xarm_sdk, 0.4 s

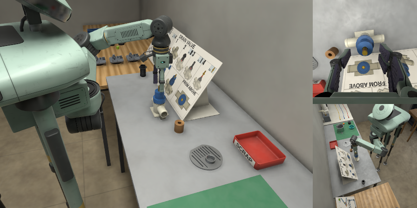R 579 28 149, 0 0 -100, 45 89 0, 66. Base. Camera 58 -619 611, 51 65 -56, 80 -60 2
arm.set_servo_cartesian([578.7, 28.1, 149.1, -180.0, 0.1, 153.2])
arm.set_gripper_position(467)
base.move(0.0, 0.0, 0.0)

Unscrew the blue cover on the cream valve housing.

arm.set_servo_cartesian([578.6, 28.1, 113.4, -179.9, -0.1, 144.3])
base.move(0.0, 0.2, 0.0)
